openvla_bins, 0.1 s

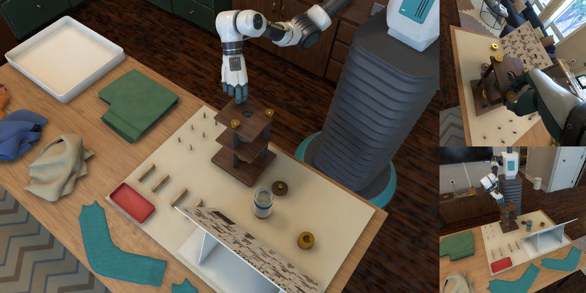R 63 -167 1217, 3 56 82, 11 82 -56, 18, tips 14 31 124, 24 65 125, 6 65 125, -10 40 65, -21 39 58. Base. Camera 1199, -3 -56 -83

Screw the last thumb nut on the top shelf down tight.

128 128 128 129 146 151 9 128 129 128 128 126 128 128 126 128 128 128 127 128 128 127 128 128 128
